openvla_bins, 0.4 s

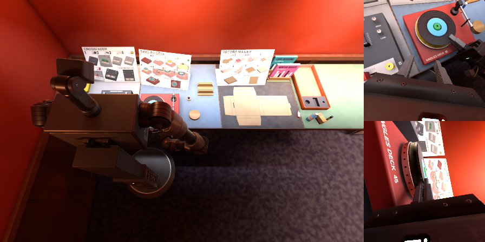R -194 -62 1315, -40 -81 44, -3 -46 -89, 1. L -364 -47 1215, 37 -14 92, 81 53 -25, 52. Base. Camera 1273, -1 -41 -91

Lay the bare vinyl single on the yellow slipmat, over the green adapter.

128 128 131 130 127 128 1 128 128 128 128 128 128 120 128 128 128
